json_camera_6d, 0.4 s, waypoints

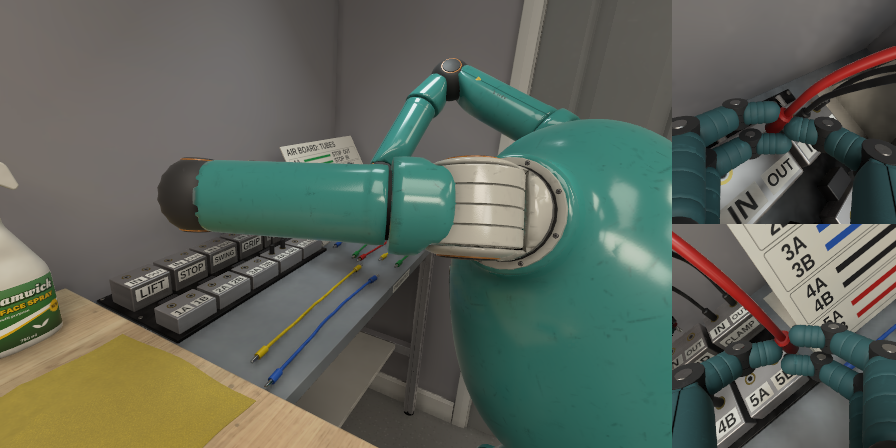R -33 -42 992, -54 23 81, 84 16 52, 1, tips 0 -10 130, 12 12 132, -12 5 129. L -244 -26 993, -6 16 98, 89 -43 13, 0, tips 0 9 129, 12 -11 131, -12 -1 126. Base. Camera 1262, 3 -94 -33
{"right": {"position": [-0.033, -0.042, 0.992], "rotation": [0.006, -0.959, 0.282, 0.840, 0.158, 0.519], "gripper": 0.001, "thumb": [0.000, -0.010, 0.130], "index": [0.012, 0.012, 0.132], "middle": [-0.012, 0.005, 0.129]}, "left": {"position": [-0.244, -0.026, 0.993], "rotation": [-0.448, -0.886, 0.117, 0.892, -0.434, 0.129], "gripper": 0.000, "thumb": [0.000, 0.009, 0.129], "index": [0.012, -0.011, 0.131], "middle": [-0.012, -0.001, 0.126]}, "base": [0.000, 0.000, 0.000]}

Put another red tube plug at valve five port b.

{"right": {"position": [-0.033, -0.042, 0.992], "rotation": [0.006, -0.959, 0.283, 0.840, 0.159, 0.519], "gripper": 0.000, "thumb": [0.000, 0.002, 0.121], "index": [0.012, -0.006, 0.119], "middle": [-0.012, 0.009, 0.133]}, "left": {"position": [-0.240, -0.011, 0.998], "rotation": [-0.440, -0.887, 0.140, 0.895, -0.421, 0.147], "gripper": 0.000, "thumb": [0.000, -0.001, 0.122], "index": [0.012, 0.004, 0.122], "middle": [-0.012, -0.001, 0.126]}, "base": [0.000, 0.000, 0.000]}
